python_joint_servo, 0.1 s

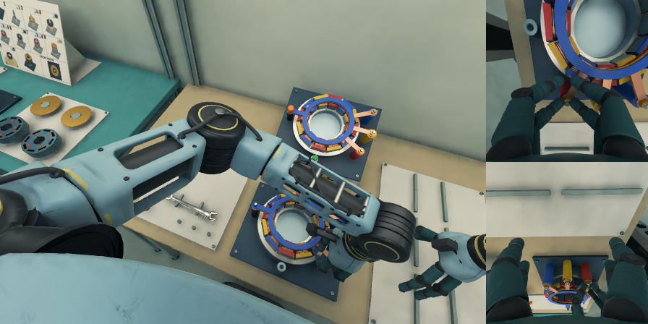R joints 81 86 -106 123 -92 60 36, 351 -290 987, 0 26 -97, -100 1 0, 112, tips 19 -66 132, 19 66 131, -19 66 131, -19 -66 131. L joints 71 -10 -102 87 73 -86 -81, 294 -119 966, 0 9 -100, 100 -3 -1, 8, tips 19 12 131, 19 -12 131, -19 -12 131, -19 12 131. Torso joints 843. Base. Camera 119 24 1531, 51 21 -83, 38 -93 0
right.servo_j([1.406, 1.495, -1.852, 2.151, -1.614, 1.049, 0.621])
right.gripper.move(0.112)
right.move_thumb(0.019, -0.066, 0.132)
right.move_index(0.019, 0.066, 0.131)
right.move_middle(-0.019, 0.066, 0.131)
right.move_ring(-0.019, -0.066, 0.131)
left.servo_j([1.246, -0.169, -1.772, 1.526, 1.271, -1.504, -1.419])
left.gripper.move(0.008)
left.move_thumb(0.019, 0.012, 0.131)
left.move_index(0.019, -0.012, 0.131)
left.move_middle(-0.019, -0.012, 0.131)
left.move_ring(-0.019, 0.012, 0.131)
torso.move(0.843)
base.move(0.000, 0.000, 0.000)

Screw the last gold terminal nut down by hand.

right.servo_j([1.407, 1.496, -1.852, 2.150, -1.613, 1.049, 0.619])
right.move_index(0.019, 0.066, 0.132)
right.move_middle(-0.019, 0.066, 0.132)
right.move_ring(-0.019, -0.067, 0.131)
left.servo_j([1.268, -0.180, -1.795, 1.522, 1.267, -1.487, -1.641])
left.move_middle(-0.019, -0.008, 0.129)
left.move_ring(-0.019, 0.006, 0.129)
